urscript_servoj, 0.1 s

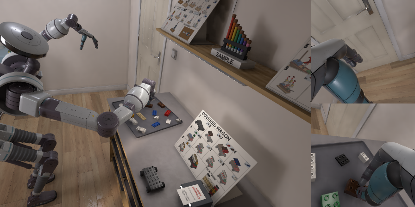R joints 109 36 -64 78 75 -65 -4, 931 -141 44, 1 0 -100, 76 65 1, 0, tips 22 44 152, 25 66 153, 9 54 89. L joints 134 85 -62 118 82 -94 40, 598 481 329, 0 0 -100, -98 -18 0, 119, tips 21 14 152, 30 -130 154, 6 -130 154. Torso joints 281. Camera 269 -1279 866, 46 71 -53, 87 -47 11
servoj([1.8953, 0.6310, -1.1097, 1.3691, 1.3053, -1.1329, -0.0651]) # right
rq_move(255) # right
set_thumb([0.022, 0.044, 0.152]) # right
set_index([0.025, 0.066, 0.153]) # right
set_middle([0.009, 0.054, 0.089]) # right
servoj([2.3341, 1.4861, -1.0784, 2.0572, 1.4392, -1.6367, 0.6990]) # left
rq_move(0) # left
set_thumb([0.021, 0.014, 0.152]) # left
set_index([0.030, -0.130, 0.154]) # left
set_middle([0.006, -0.130, 0.154]) # left
set_torso([0.281])

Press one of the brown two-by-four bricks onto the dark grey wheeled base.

servoj([1.8896, 0.6305, -1.1115, 1.3683, 1.3014, -1.1272, -0.0676]) # right
set_thumb([0.023, 0.050, 0.151]) # right
set_index([0.026, 0.060, 0.152]) # right
set_middle([0.009, 0.054, 0.086]) # right
servoj([2.3345, 1.4842, -1.0782, 2.0559, 1.4387, -1.6379, 0.6991]) # left
